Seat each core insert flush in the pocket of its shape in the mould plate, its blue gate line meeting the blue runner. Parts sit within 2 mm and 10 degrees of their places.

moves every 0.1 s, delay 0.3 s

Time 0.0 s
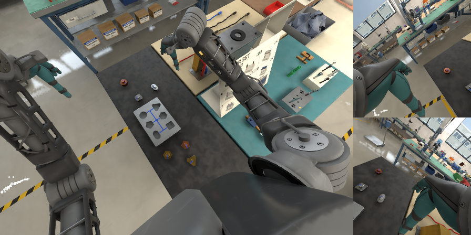C572 R492608359500600500441500581096t515488623i521606624m504606625r487607622e578611315 L398587313500600500558500419096t515512623i521394624m504394625r487393622e418602230

hold
B500504502
B500513509
B500527518
B500540527
B501551534
B503559539
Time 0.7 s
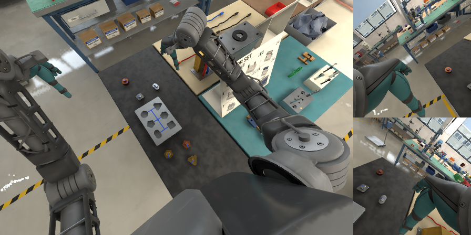C572 R493611359500600500441500581096t515488623i521606624m504606625r487607622e580614315 L399590313500600500559500419096t515512623i521394624m504394625r487393622e420606230

B505563542
B506564543
B508562541
B510556538
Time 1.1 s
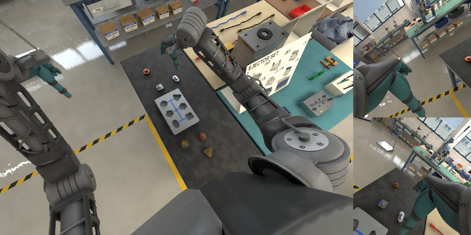C572 R492611358500600500441500581096t515488623i521606624m504606625r487607622e577614314 L397590312500600500559500419096t515512623i521394624m504394625r487393622e418606228

B510547533
B508537526
B506525517
B503511508
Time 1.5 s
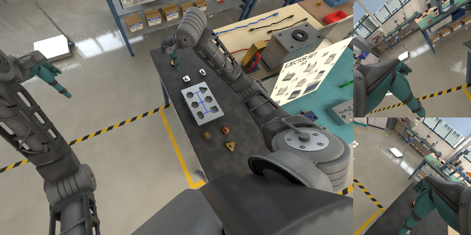C572 R488614358500600500441500581096t515488623i521606624m504606625r487607622e578616315 L394592312500600500559500419096t515512623i521394624m504394625r487393622e418608231

hold
hold
hold
hold
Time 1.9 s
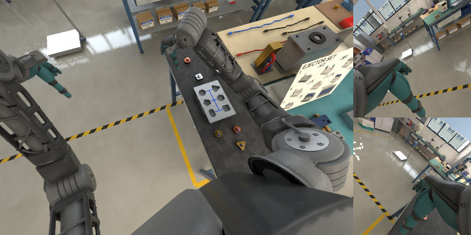C572 R493611356500600500441500581096t515488623i521606624m504606625r487607622e579613313 L399589309500600500559500419096t515512623i521394624m504394625r487393622e421605226

hold
hold
hold
hold
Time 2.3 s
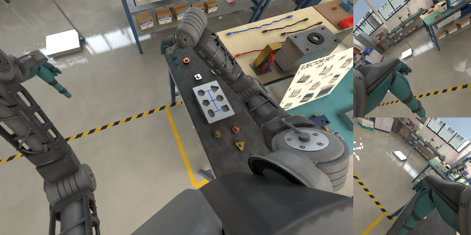C572 R493611356500600500441500581096t515488623i521606624m504606625r487607622e579613312 L399590309500600500559500419096t515512623i521394624m504394625r487393622e420605226

Ri501500500m501500500r500484501
Ri502500500r500456492
Rm502500500r502438465
Ri502500500r503452448
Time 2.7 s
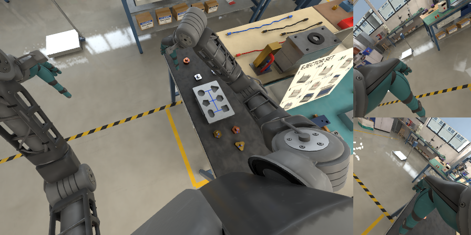C572 R493611356500600500441500581096t515488623i521606624m504606625r487606622e579613312 L399590309500600500559500419096t515512623i521394624m504394625r487393622e420605226

Rr503478457
hold
Rr500499493
Rt500503501i500497501m500497500r500501496
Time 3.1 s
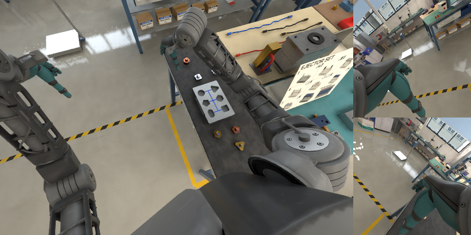C572 R493611356500600500441500581096t515488623i523605624m506606625r490541580e579613312 L399590309500600500559500419096t515512623i521394624m504394625r487393622e420605226

R501501502t500506502i500495502r500501497
R503503505500501500500t500502501i500496501
R506507510500502500500t500503501m500498500
R509511515500503500500t500515503i499493502m500492501r500500498
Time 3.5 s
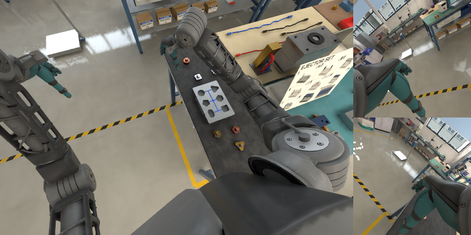C572 R493611356500600500441500581096t515489623i524604625m506605625r490540567e579613312 L399590309500600500559500419096t515512623i521394624m504394625r487393622e420605226

R511514521500503500500t500505500i500501499m500495500r499500500
R514516527500504500500i500499498m500496500
R515517530500505500500t500497498i501498498m500496499r500500501
R516518531500506500500t500501499m500496500
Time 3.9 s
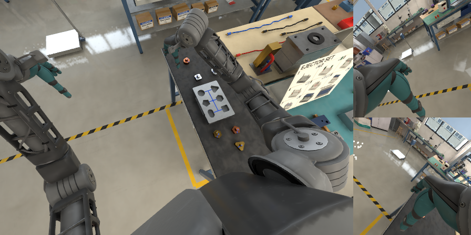C572 R496614361500600500444500583084t515499626i523595627m506599626r490540565e581614312 L399590309500600500559500419096t515512623i521394624m504394625r487393622e420605226

R515518531500505500500t500504500i500496500m500495500
R515518530501505500500t500505500i500495500m500495500
R515519530501505500500t500505500i500495500m500495500
R516520531501505500500t500505500i500496500m500495500
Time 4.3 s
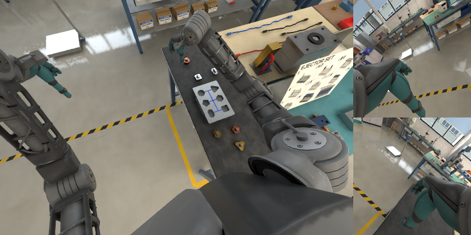C572 R502621372500600499449501586081t515498624i524593625m506595625r490540566e584614311 L399590309500600500559500419096t515512623i521394624m504394625r487393622e420605226

R517520531500505500500t500505500i500495500m500495500
R516520529500506500500t500505500i500495500m500495500
R514520529501505500500t500505500i500495500m500495500
R513520530501505500500t500505500i500496500m500495500
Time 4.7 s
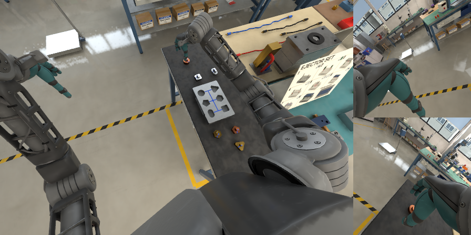C572 R509630387500600500456500590068t515505624i524588625m506588625r490540566e585614311 L399590309500600500559500419096t515512623i521394624m504394625r487393622e420605226

R513521529501505500500t500504500i500497500
R513522526500504500500t500507500i500496500m500496500r500500499
R510523519t500501500i500499500m500499500r500499500
R506521513t500507499i500496499m500496499r500500499
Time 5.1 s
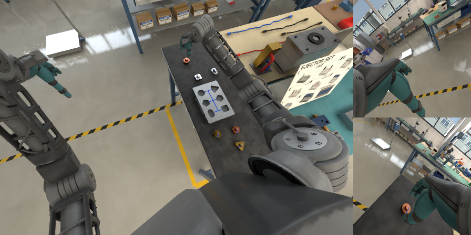C572 R515638399500600500463500593056t515511624i524582625m506582625r490540566e584613312 L399590309500600500559500419096t515512623i521394624m504394625r487393622e420605226

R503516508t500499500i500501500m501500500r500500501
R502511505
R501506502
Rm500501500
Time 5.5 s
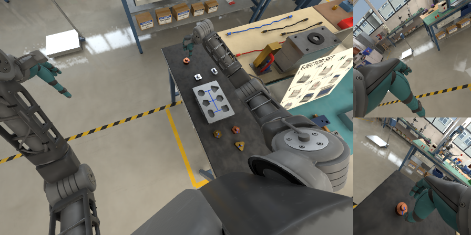C572 R519647407500600499465501594047t515516624i524578625m506579625r490540565e581613312 L399590309500600500559500419096t515512623i521394624m504394625r487393622e420605226

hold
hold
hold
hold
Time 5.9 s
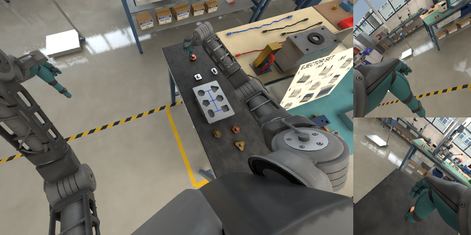C572 R519650408500600500465501594051t515514624i524580625m507580625r490540566e580613312 L399590309500600500559500419096t515512623i521394624m504394625r487393622e420605226

R503501502i500499500m500499500
R506502504t500501500
R513504508t500506500i500497500m500497500r500500499
R518506511t500501500i500499500m499500500
R521508513t500507499i500496499m500497499
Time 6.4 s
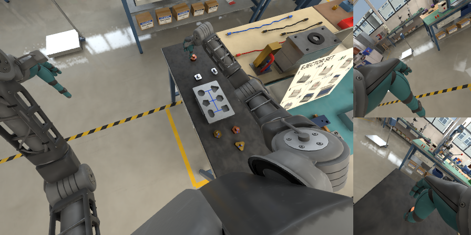C572 R520650408500600500465500594051t515514624i524580625m507580625r490540566e580613312 L399590309500600500559500419096t515512623i521394624m504394625r487393622e420605226

R521508513t500499500i500499500m500499500
R517506510
R512503506
Ri500501500
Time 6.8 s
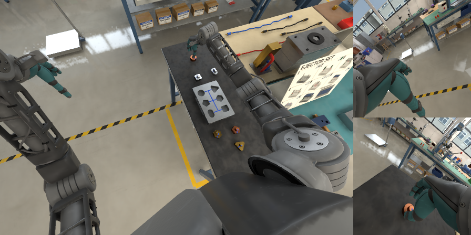C572 R527653413500600499465501594044t515519624i524577625m506578625r490540566e582612313 L399590309500600500559500419096t515512623i521394624m504394625r487393622e420605226

R501501500
hold
hold
Ri500499500
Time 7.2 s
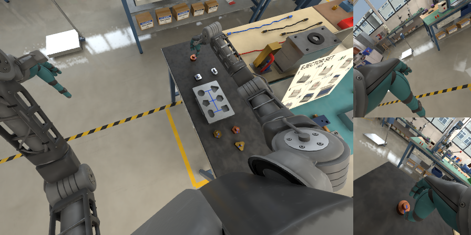C572 R531654415500600500465500594046t515516624i524578625m506577625r490540566e583611313 L399590309500600500559500419096t515512623i521394624m504394625r487393622e420605226

R499501500
R499503500t500501500
R499504500t500506500i500498500m500498500
R499505500t500501500i500499500m500499500
R500506500t500505500i500497500m500497500
R500506501t500499500i500499500m500499500
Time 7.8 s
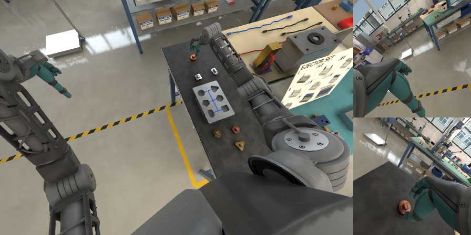C572 R531655415500600500465500594046t515517624i524577625m506577625r490540566e583612313 L399590309500600500559500419096t515512623i521394624m504394625r487393622e420605226

R500506501
R499505501m500501500
R500506500
R500506500
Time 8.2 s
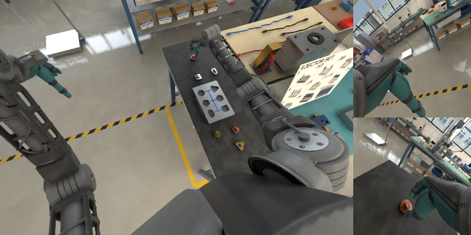C572 R531657415500600500465501594040t515520625i524575625m506575625r490540566e582612313 L399590309500600500559500419096t515512623i521394624m504394625r487393622e420605226

R500506500
R500505500
R500505500
R500505499m500499500
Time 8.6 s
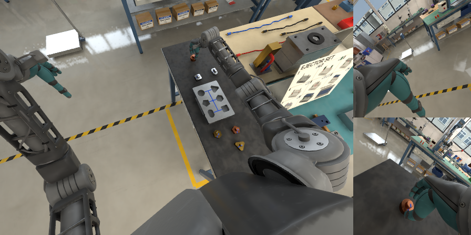C572 R531660415500600500465500594042t515519624i524575625m506576625r490540566e581612313 L399590309500600500559500419096t515512623i521394624m504394625r487393622e420605226

R500504499
hold
hold
hold
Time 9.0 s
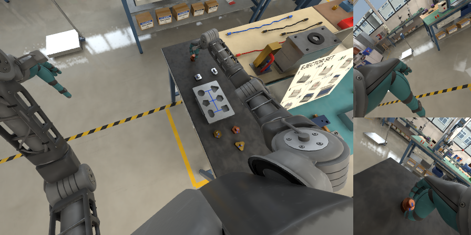C572 R531662415500600500465501594041t515519624i524575625m506575625r490540566e581613312 L399590309500600500559500419096t515512623i521394624m504394625r487393622e420605226

Rt500505500i500495500m500495500
hold
Rt500505500i500495500m500495500
Rt500505500i500495500m500495500
Rt500504500i500495500m500495500
Rt500504500i500495500m500495500
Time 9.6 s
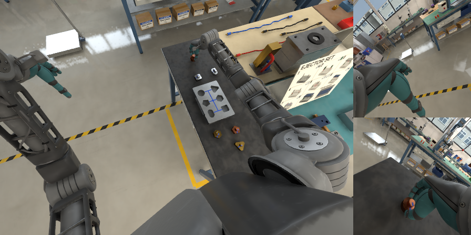C572 R531662415500600500465500594034t515522625i524571625m506571625r490540566e581613312 L399590309500600500559500419096t515512623i521394624m504394625r487393622e420605226

Rt500505500i500495500m500500499
Rt500505500i500495500m500501500
Rt500505500i500495500
Rt500505500i500499500
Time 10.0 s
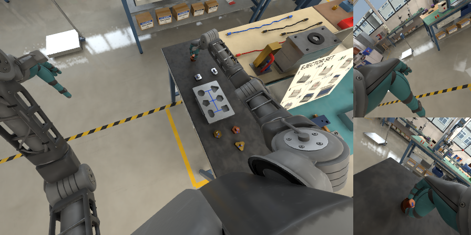C572 R531662415500600500465500594024t515527625i524566625m506567626r490540566e581613312 L399590309500600500559500419096t515512623i521394624m504394625r487393622e420605226

Rt499505500i500501500
Rt500504499i499496499m500498499
R500500500t501513495i498490497m500493497r500500498
Rt502517493i498488496m500491496r500500497
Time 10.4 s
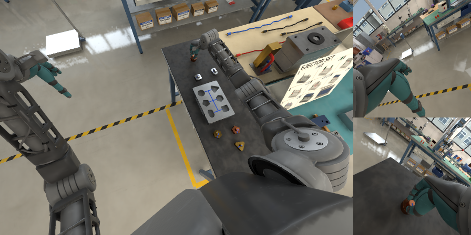C572 R531662415500600500465500594018t516532625i524562626m506568626r490540566e581613312 L399590309500600500559500419096t515512623i521394624m504394625r487393622e420605226

Rt502520492i498489496m499490497
Rt502523491i498488496m499489496r500500497
Rt502524490i498488496m499488496r500500497
Rm500487495
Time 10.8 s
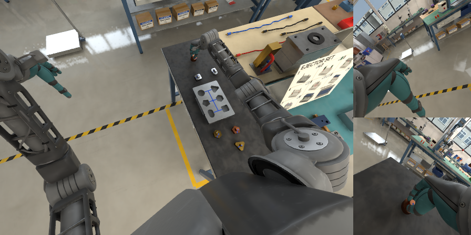C572 R531662415500600500465500594012t516535624i524559625m506566624r490540563e581613312 L399590309500600500559500419096t515512623i521394624m504394625r487393622e420605226

Rt503524490m500486495r500500497
hold
hold
Rr500501498
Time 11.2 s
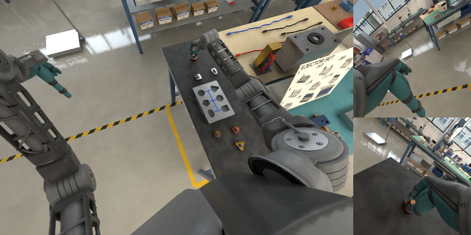C572 R531662415500600500465500594009t515537623i524556624m505566625r490540560e581613312 L399590309500600500559500419096t515512623i521394624m504394625r487393622e420605226

hold
hold
R501499501m501485494r500501499
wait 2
Rr499501499
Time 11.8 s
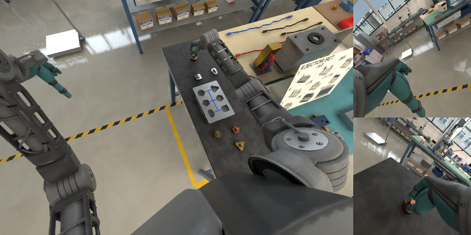C572 R531662415500600500465500594009t515537624i524556624m505566625r490541557e581613312 L399590309500600500559500419096t515512623i521394624m504394625r487393622e420605226

hold
R500497500
R500493500
R499485500
R499478499
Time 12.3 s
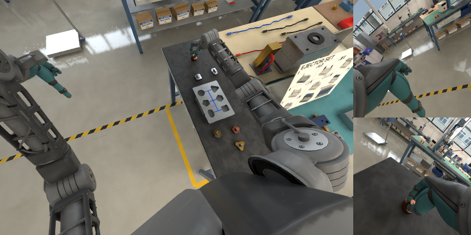C572 R531662415500600500465500594009t515537624i524556624m506566625r489543556e581613312 L399590309500600500559500419096t515512623i521394624m504394625r487393622e420605226

R501472493501498500500t503527487i497490496m499483492
R504471485500495500500t504530485i497488495m499481491
R505475475500491500500t505533482i497486494m499479490
R504480468500488500500e534499489
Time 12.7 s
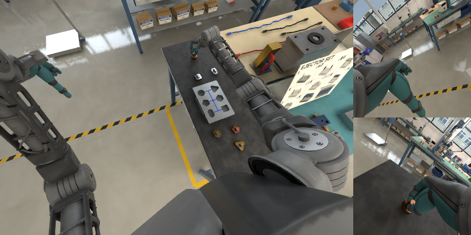C572 R531658415500600500465500594009t515537624i524556624m506566625r489543555e582612313 L399590309500600500559500419096t515512623i521394624m504394625r487393622e420605226

R503484464499486500500i497485494m499478490
R504486463499486500500t504532483i496487494m499477489
R504492462499485500500
R505499461499484500500t504529485i498496498m501474486
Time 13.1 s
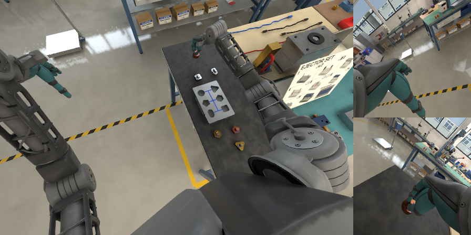C572 R532646405500600501455499589008t515538623i524555624m506567625r489543555e593612309 L399590309500600500559500419096t515512623i521394624m504394625r487393622e420605226

R506503462499484501500
R506503463500484501500t505526487i499492496m498473487
R506503464500484500500t506525486i498486494m496490497
R505503463499484500500
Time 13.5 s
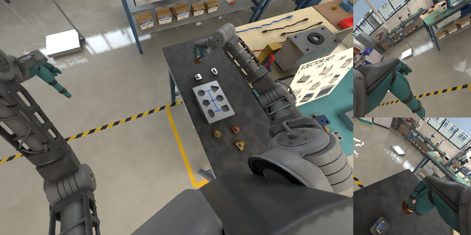C572 R534643389501600500436500577003t514541622i521548621m507570626r489543555e607611303 L399590309500600500559500419096t515512623i521394624m504394625r487393622e420605226

R504502468499487500500t501493505i500502503m503505505r501497511
R503501483499493500500i499504504m502503504
Rt499491505m501501503
Rt500493503m500498501
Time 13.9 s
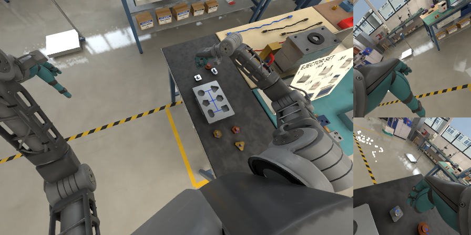C572 R536644373500600501420499561000t515553618i525547622m505554621r489543555e618609296 L399590309500600500559500419096t515512623i521394624m504394625r487393622e420605226

R500500500500500500500m500499501
Rt500487504i501509502m500496498
Rt499474505i501525504m499489484
Rt498459504i497544501m498487466
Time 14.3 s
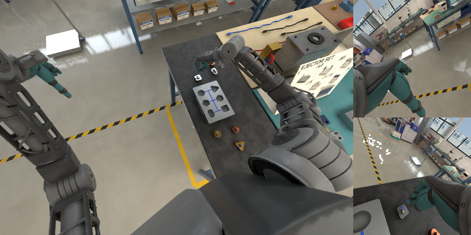C572 R537644369500600500417500555000t514549622i524551626m506555625r490540566e620608294 L399590309500600500559500419096t515512623i521394624m504394625r487393622e420605226

Rt501455500i495541498m499492459
Rt501465497i491526496m501501467
Rt502480497i494515496m501501485
Rt500489497i495507497m501500495
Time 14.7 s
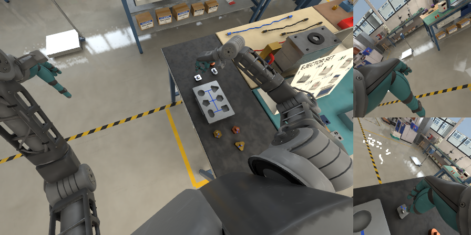C572 R537644369500600500417500555009t514532626i525567629m505546615r490540566e620608294 L399590309500600500559500419096t515512623i521394624m504394625r487393622e420605226

Rm501501498
hold
Ri500503499
hold
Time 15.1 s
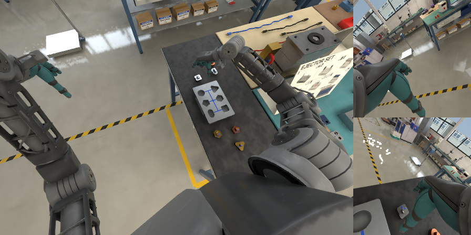C572 R537644369500600500417500555066t515491624i516603625m505542577r490540566e620608294 L399590309500600500559500419096t515512623i521394624m504394625r487393622e420605226

hold
hold
hold
hold
hold
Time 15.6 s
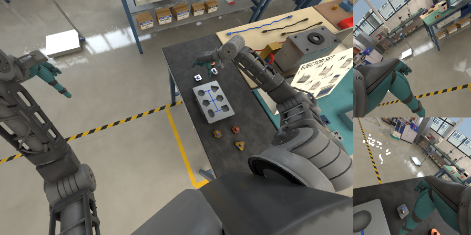C572 R537644369500600500417500555071t515488623i515604624m506544575r490540566e620608294 L399590309500600500559500419096t515512623i521394624m504394625r487393622e420605226

hold
R501500502t500510502i500495501
R503500504t500516502i500489501
R507500509t500516501i500488500
R510500513t500511500i500493499
R514502518500499500500t500510499i500491499
R516503521t500513500i500488500
R517504523t500506500i500487500
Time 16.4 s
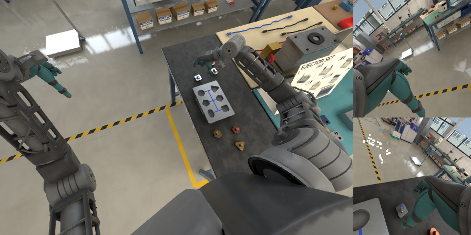C572 R538644371500600500417500555051t515502625i515592626m506544575r490540566e620608294 L399590309500600500559500419096t515512623i521394624m504394625r487393622e420605226

R518504524t500504500i500495500
R518503523500499500500t500502500i500497500
R518502523
R517502522t500499500
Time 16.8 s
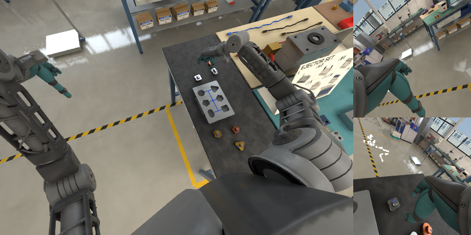C572 R545645379500600500416500555032t515514624i515580625m506544575r490540566e619607296 L399590309500600500559500419096t515512623i521394624m504394625r487393622e420605226

R516502521t501507499i501491499m500500498r500500499
R516504521501499500500t501500500i500499500m500499500r500501500
R516505522t501509499i501492499m500500499r500500499
R515509521500499500500t500498500i499504500m500500501r500500501
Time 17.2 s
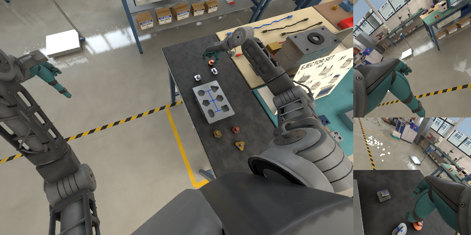C572 R552647389500600500416500554030t515516624i515577625m506544575r490540566e616607300 L399590309500600500559500419096t515512623i521394624m504394625r487393622e420605226

R513513519500498499500
R510515514500498499500i499505501
R506514510500498500500
R504511506r500500499
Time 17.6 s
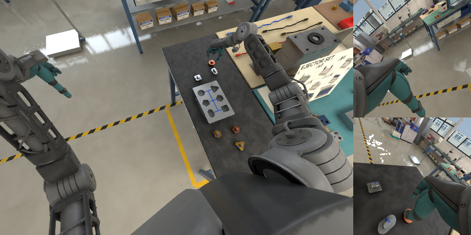C572 R559649398499600500415499553021t516521624i516571625m506544574r490540566e611606304 L399590309500600500559500419096t515512623i521394624m504394625r487393622e420605226

R502507504501499500500
hold
R501501500
hold
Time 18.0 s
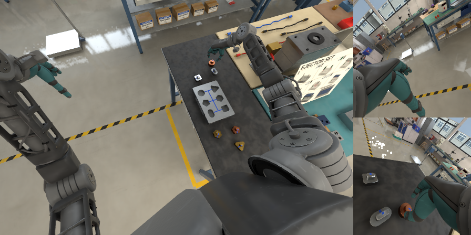C572 R562655403499600500413500550028t515517624i515576626m506544574r490540567e606607307 L399590309500600500559500419096t515512623i521394624m504394625r487393622e420605226

hold
hold
hold
hold
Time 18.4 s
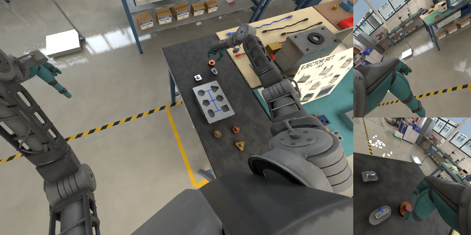C572 R562655403500600501413499550028t515517624i515576626m506544574r490540566e606607307 L399590309500600500559500419096t515512623i521394624m504394625r487393622e420605226

R499500500
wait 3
R500501499t500501501i500498500
Ri500499500
R501502499i500499499
R501503500t500506499i500494499m500500499
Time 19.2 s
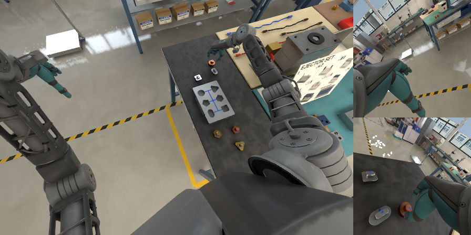C572 R562655403500600501413499550028t515517624i515576626m506544574r490540566e606607307 L399590309500600500559500419096t515512623i521394624m504394625r487393622e420605226

R501505500t500502500i500499500m499500500
R500506500t500504499i500497500
R501506500t500509499i501492499m500500498r500500498
R501505501499500499500t499500500i500500501m501500500r500500501
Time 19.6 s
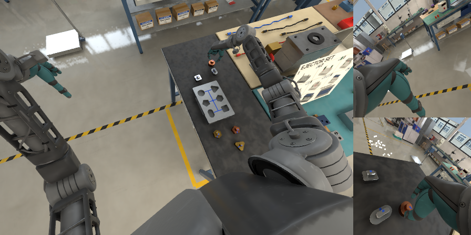C572 R562657403500600501413499550023t515520624i515572625m506544574r490540566e606607307 L399590309500600500559500419096t515512623i521394624m504394625r487393622e420605226

R501505501t500498500i500502500m500500501r500500501
R501505501
R501506501
R500506501
